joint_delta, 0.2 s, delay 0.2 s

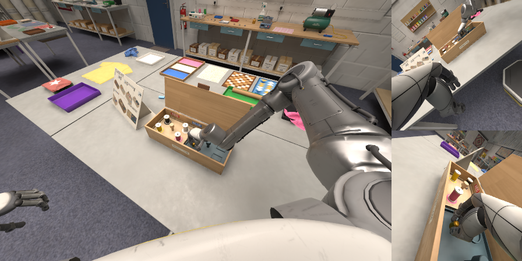R joints 78 46 -125 113 -1 -43 114, 550 -90 78, 3 2 -100, 87 49 3, 12, tips 16 36 134, 26 65 135, 7 64 135, -11 47 60. L joints 35 128 -77 134 157 -19 -85, 287 485 232, 0 0 -100, -71 71 0, 42, tips 14 -21 134, 25 -80 135, 7 -80 135, -11 -81 131. Torso joints 830. Base. Head -12 50. Camera 129 -13 724, 62 -13 -77, -20 -98 0

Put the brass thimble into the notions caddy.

R488495504489494500500488t498507498i499496499m500498500r500500500 L500500500500500500500499t500500500m500500500r500500500
